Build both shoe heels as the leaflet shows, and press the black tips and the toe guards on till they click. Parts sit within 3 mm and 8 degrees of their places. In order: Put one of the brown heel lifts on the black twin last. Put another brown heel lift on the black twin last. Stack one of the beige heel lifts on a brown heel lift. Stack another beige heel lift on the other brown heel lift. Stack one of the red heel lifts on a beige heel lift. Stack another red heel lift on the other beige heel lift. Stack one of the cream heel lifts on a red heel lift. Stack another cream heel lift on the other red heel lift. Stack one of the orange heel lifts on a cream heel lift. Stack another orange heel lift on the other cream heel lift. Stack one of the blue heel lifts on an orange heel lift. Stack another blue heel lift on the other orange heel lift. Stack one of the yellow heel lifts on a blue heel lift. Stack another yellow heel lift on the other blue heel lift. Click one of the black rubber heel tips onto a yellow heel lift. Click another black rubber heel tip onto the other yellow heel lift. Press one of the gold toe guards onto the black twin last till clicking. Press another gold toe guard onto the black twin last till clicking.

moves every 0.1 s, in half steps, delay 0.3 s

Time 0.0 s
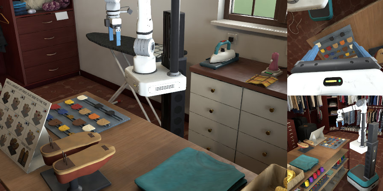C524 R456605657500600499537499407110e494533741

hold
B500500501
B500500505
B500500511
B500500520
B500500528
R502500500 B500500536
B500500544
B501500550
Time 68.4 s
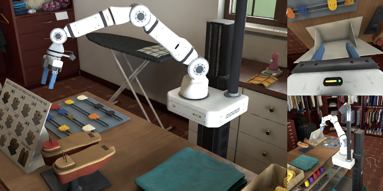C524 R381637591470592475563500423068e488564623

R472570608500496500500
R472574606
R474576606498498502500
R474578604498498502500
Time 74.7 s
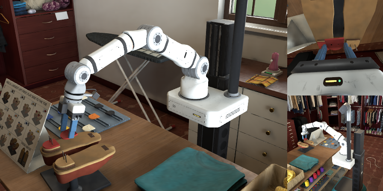C524 R422650501475595483561502421054e500580580

R498504458492502506500
R499500484
hold
hold
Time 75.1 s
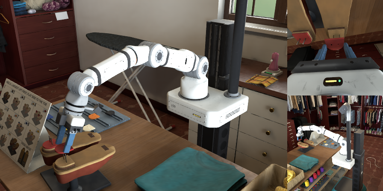C524 R422651482466591476558500419054e500595569

hold
R500504500500502502500
R500510500
R500514500
R500514502
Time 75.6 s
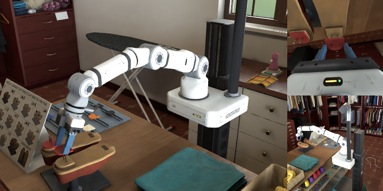C524 R422651481466591475559500419054e500597568

R500516502
R502518500
R500522500
R500524500
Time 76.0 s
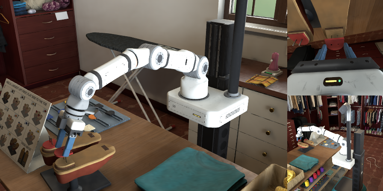C524 R422653481465591476558500418054e501597567

R500524500
R502522502
R502516500
R500510500
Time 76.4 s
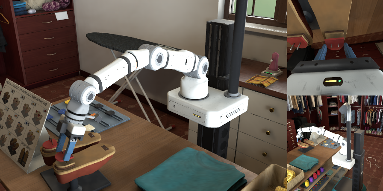C524 R422658481465591476558500418054e500598567

hold
hold
hold
hold
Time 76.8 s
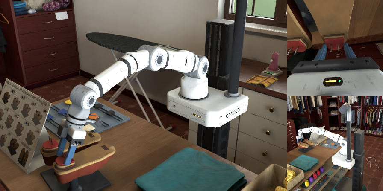C524 R422662481465590476558500418054e500599567

R502500500500500500515
R502500500500500500511
hold
hold
hold
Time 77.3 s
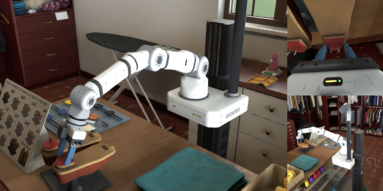C524 R422662481465591476558500418054e500599567

hold
R500486504
R500464508
R506442526
R513432551500498498500
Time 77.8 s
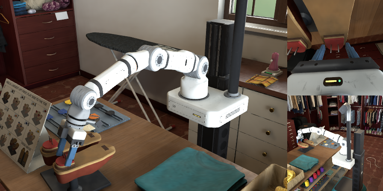C524 R422662481465591476558500418065e500599567

R519440583502494494500
R523464613505490490500
R524494629507488488500
R524512633505486488500
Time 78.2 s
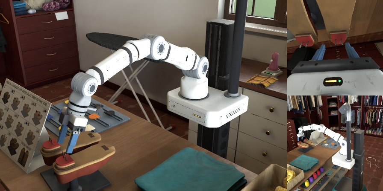C524 R424650488466591475559500419065e502588571

R520526631503486488500
R514534629501488490500
R507542626500490492500
R505544624498492496500
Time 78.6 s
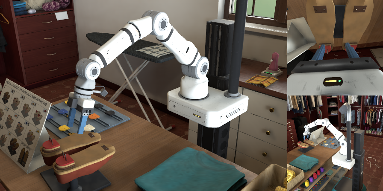C524 R428650514475594475566498425065e506567587

R499548622498494498500
R495550622498496500500
R491554621
R489556621500500504500
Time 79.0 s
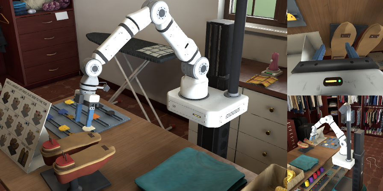C524 R430658540481594473571494429065e506557601

R485558619502502504500
R481560617502504504500
R479562613504506504500
R478560607504508504500
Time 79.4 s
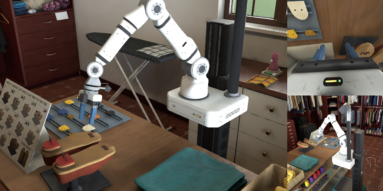C524 R428670565479594472571495430065e503555612

R481550587504506504500
R486538561504504502500
R490522535504502502500
R495510514
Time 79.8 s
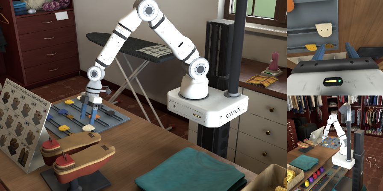C524 R423682588476594475568498427065e496557620

hold
hold
hold
hold
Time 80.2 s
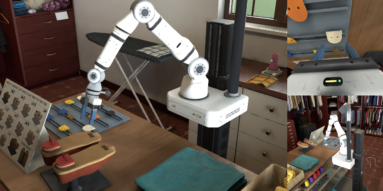C524 R421687595475594477567500426065e493560623

R502514502
R502528502
R502536502
R500534502
R500526502
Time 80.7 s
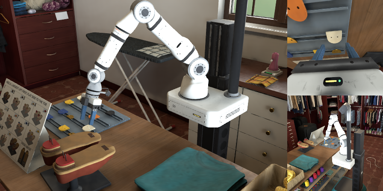C524 R422687595474594477567500426065e492560623

R500518502
hold
hold
hold
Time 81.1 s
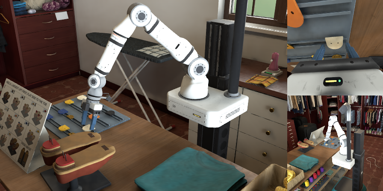C524 R422694595475594477567500426065e489564622

hold
R500500500500500500460
R500500500500500500460
R500500500500500500460
R500500500500500500460
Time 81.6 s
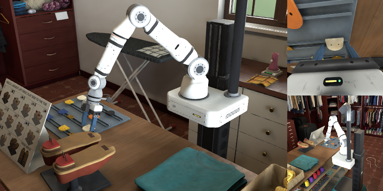C524 R422695595474594477567500426065e488565622

R500500500500500500490
R500500500500500500490
R500496498500500500490
R502478496
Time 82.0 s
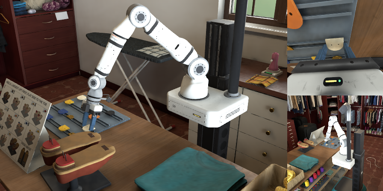C524 R422695595474594477567500426052e488565622

R501454488
R502426468496498504500
R503406446492496508500
R504400428488494507500
R503404416488492501500
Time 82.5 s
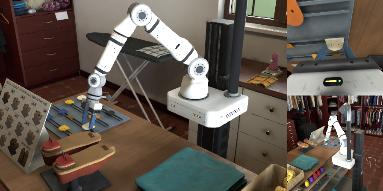C524 R422691594474594477567500426052e491562622

R501414406490492497500
R498422398494494492500
R496428394497496490500
R492436392499498490500
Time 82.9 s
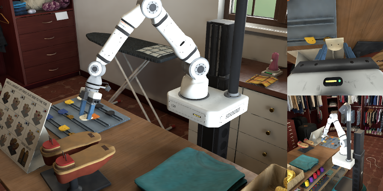C524 R423671580472591470570498429052e501554620

R486444391501500490500
R482452389506502492500
R473462387508506496500
R467474384510510497500
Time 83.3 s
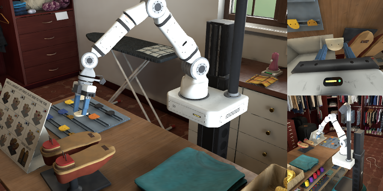C524 R422656559479592467572492431052e504553613

R457486384508512502500
R451498387506512506500
R450508395504514508500
R453516409503516510500
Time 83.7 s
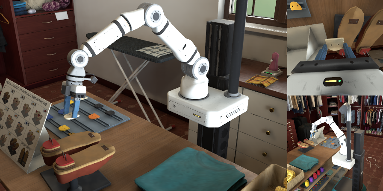C524 R417648535482595473569492428052e500563600

R462518432501512510500
R473514457498508508500
R487504479498504504500
hold
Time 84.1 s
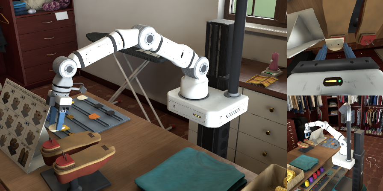C524 R407649513476595479561498421052e492584584

hold
R500498502
hold
hold
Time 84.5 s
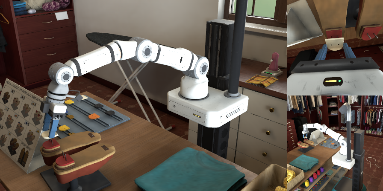C524 R403651507472594480558500419052e490593580

R500504502
R500510502500502500500
R500514500
R500516500
R500518500
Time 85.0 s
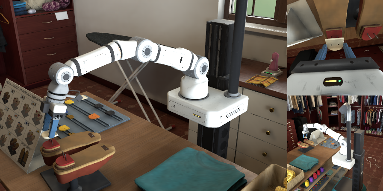C524 R403651508472594480558500419052e490593580

R500522502
R502526502
R502526502
R502520502
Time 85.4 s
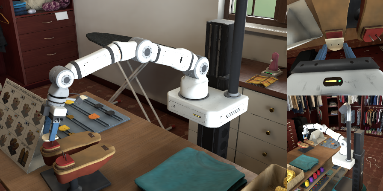C524 R403654508472594480558500418052e490593580

R502512502
R502506502
hold
hold
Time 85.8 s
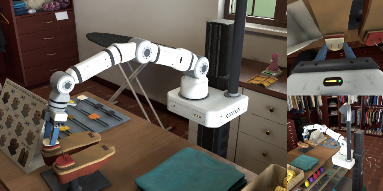C524 R403659508472594480558500418052e489594580

hold
R502500502500500500515
R502500502500500500514
hold
hold
